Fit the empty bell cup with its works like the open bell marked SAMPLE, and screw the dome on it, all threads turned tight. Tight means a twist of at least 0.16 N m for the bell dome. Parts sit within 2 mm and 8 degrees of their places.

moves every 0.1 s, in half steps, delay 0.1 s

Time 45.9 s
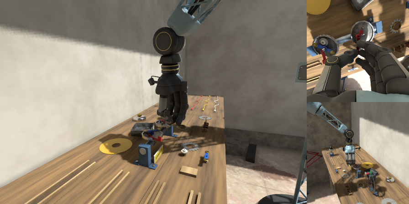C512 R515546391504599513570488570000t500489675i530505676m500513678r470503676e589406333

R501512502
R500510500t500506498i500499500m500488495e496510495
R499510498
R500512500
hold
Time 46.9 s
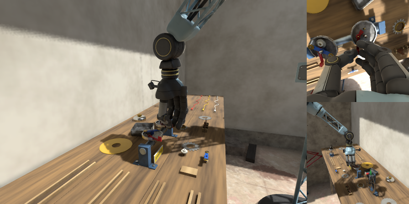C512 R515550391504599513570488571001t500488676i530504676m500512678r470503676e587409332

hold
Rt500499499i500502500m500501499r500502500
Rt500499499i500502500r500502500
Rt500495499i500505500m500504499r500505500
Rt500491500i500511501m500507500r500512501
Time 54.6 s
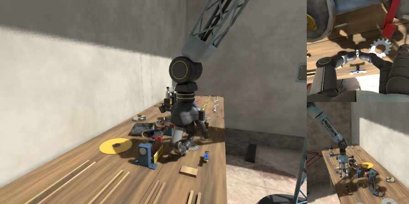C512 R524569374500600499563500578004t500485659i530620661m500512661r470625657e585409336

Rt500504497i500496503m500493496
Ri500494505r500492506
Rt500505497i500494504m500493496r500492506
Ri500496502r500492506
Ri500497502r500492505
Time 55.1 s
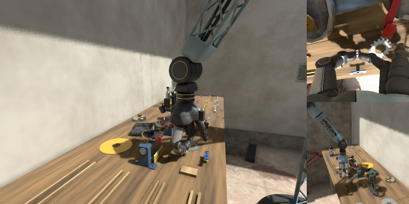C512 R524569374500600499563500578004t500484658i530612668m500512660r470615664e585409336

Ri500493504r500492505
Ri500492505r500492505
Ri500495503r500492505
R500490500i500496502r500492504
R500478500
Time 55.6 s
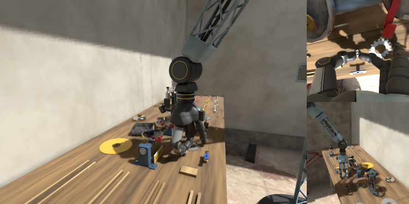C512 R524569374500600499563500578004t500484658i530603673m500512660r470603672e585409336

R500460500
R499446503i500497501r500496502
R495432510500502500500
R488424521i500496501r500497501
R475422538499506498500i500496502
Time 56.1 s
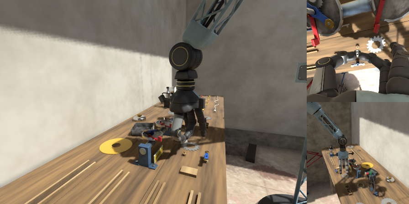C512 R524557375499600500563501577004t500484658i530598675m500512660r470596676e590402336

R462426560499510498500
R453446576500512500500
R450470581500514500500e469518532
R453488576500512500500
R458498566502510499500
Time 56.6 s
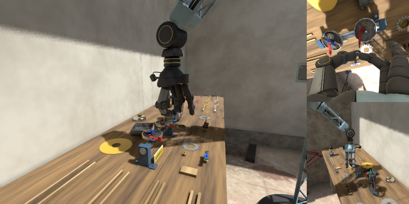C512 R514541392500600499570501571004t500484658i530595677m500512660r470594676e589398343

R468500554500508500500
R476500540500506500500
R484504527501504502500
R493508515
R496508506501502502500
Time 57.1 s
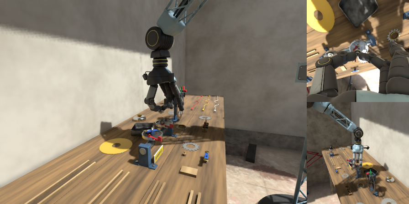C512 R506541405500600500575500566004t500484658i530594677m500512660r470594676e582404351

R498510501
R500512500
R500512500
hold
R500502500
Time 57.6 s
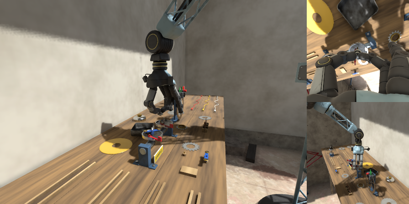C512 R505544406500600500576500565004t500484658i530594677m500512660r470594676e580406351

hold
hold
hold
R500504500
R502508499
R502510499
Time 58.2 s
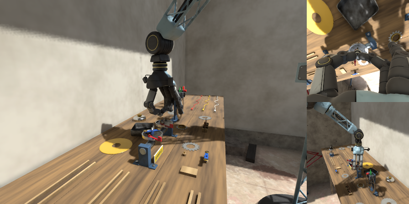C512 R505545406500600500576500565004t500484658i530594677m500512660r470594676e580406351

R500510500
R500512500
R500512500499500498500
R500510500
R500510500
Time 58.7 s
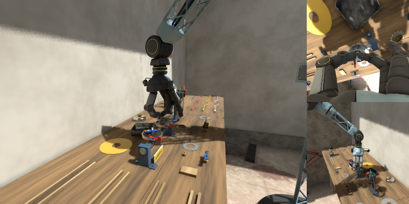C512 R505548406500600500576500565004t500484658i530594677m500512660r470594676e579408351

R501512502
R503512501
R502512499
R500510500
R500510500
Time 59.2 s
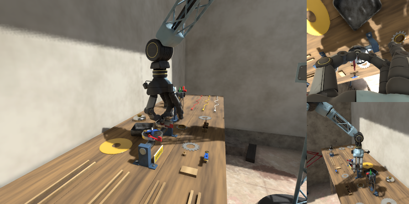C512 R505551406500600500576500565004t500484658i530594677m500512660r470594676e577410352

R500506500
hold
hold
Rt500504498m500494497
R500500500t500502499m500497499
Rt500499500m500501500
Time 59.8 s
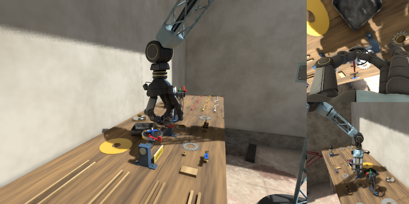C512 R505552406500600500576500565004t500484658i530594677m500512660r470594676e577410352

hold
hold
Rt500497500i500509496m500504500r500509496
Ri500517491m500504500r500519490
Ri500517490m500504500r500520489
Rt500499500i500514490m500501500r500517488
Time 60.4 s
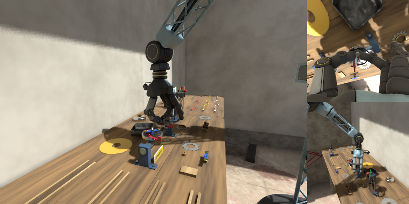C512 R505552406500600500576500565010t500482658i530603673m500515660r470603672e577410352

R500488500t500497500i500512491m500504500r500512490
R500474500i500512491r500509493
R503462497500490500500r500506495
R506456494500476500500i500505496
R510468486500452500500r500501499e521464505
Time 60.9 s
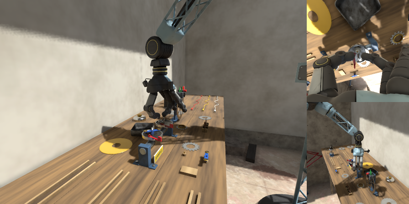C512 R505547406500600500574500568017t500479658i530623659m500519660r470623658e579407352

R518486479500426500500e519466512
R522498473500410500500
R522500473499406498500
R522500473499404498500
R522500471498402501500
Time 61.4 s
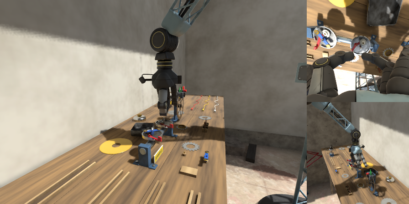C512 R510543400500600500514500599018t500479658i530625657m500520660r470624657e585397356

R525500470497402499500
R526498472499400498500
R525500470500396500500
R525500470498396501500e514474533
R525498470497396499500
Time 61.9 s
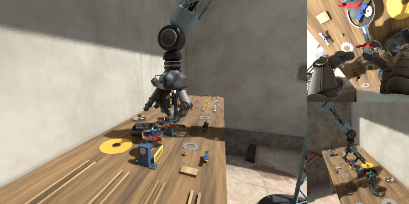C512 R517543392500600500426500567018t500479658i530625657m500520660r470624657e589388366

R523498469499396498500
R523500470499396498500
R525500470497396499500
R525500470498398501500
R525500470498398501500
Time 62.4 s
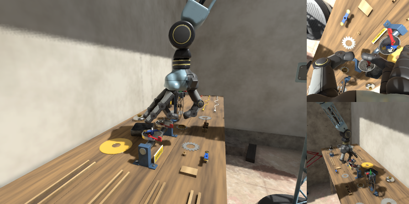C512 R523543383500600500403500474018t500479658i530625657m500520660r470624657e593382376

R523498470497396499500
R523498470499396498500
R525500470500396500500
R525502470498396501500
R523504470497398499500
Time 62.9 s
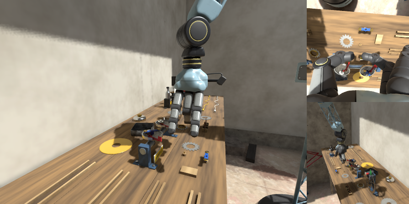C512 R530543375500600500470500405018t500479658i530625657m500520660r470624657e595379386

R523508470499398498500
R525514468498396501500e494506524
R525522470498398501500e489512523
R524532472498406501500
R517544477498420501500
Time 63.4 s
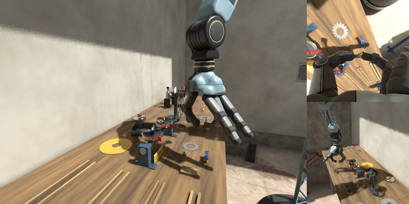C512 R537546367500600500564500423018t500479658i530625657m500520660r470624657e594380394

R513550483500442500500
R509546490500470500500
R505536496500490500500
R502522499500498500500
R500514500
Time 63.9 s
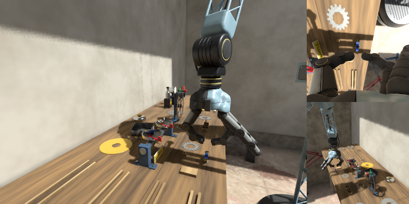C512 R540558363500600500591500460018t500479658i530625657m500520660r470624657e586388395

R500512500
R500512500
R500510500
R501508502
hold
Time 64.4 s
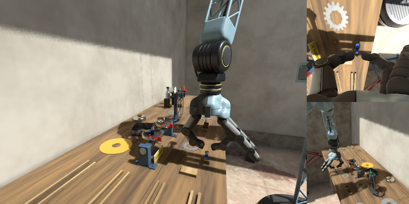C512 R540561363500600500591500460018t500479658i530625657m500520660r470624657e584391394

R500502500
hold
hold
R501510502
R499520504
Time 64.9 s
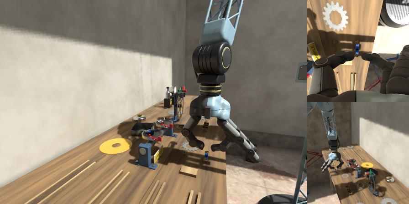C512 R540562363500600500591500459018t500479658i530625657m500520660r470624657e584391394

R499524503
R499524503
R501522502
R500518500
R500508500
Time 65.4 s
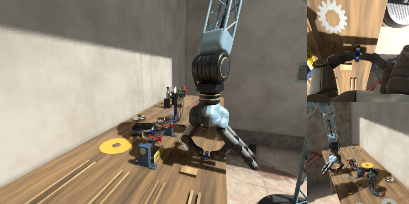C512 R540569364500600500591500459018t500479658i530625657m500520660r470624657e580395392

hold
hold
R500500500t500503500m500497500
Rt500505500m500495500
hold
Rt500504500m500495500
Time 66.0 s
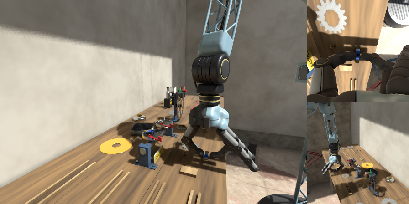C512 R540570364500600500591500459014t500481658i530625657m500518660r470624657e580396392

Rt500503500m500495500
Rt500503500m500495500
Rt500500499m500498499
Rt500501498i500498502m500496497r500496503
Ri500495505r500493506
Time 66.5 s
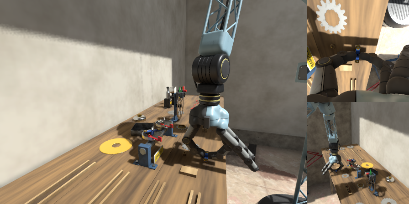C512 R540569364500600500591500459007t500484658i530625657m500514661r470624657e580396392

Rt500503498i500493506m500495498r500492506
Ri500494505r500493505
Ri500495504r500493505
Ri500496503m500496498r500495504
hold
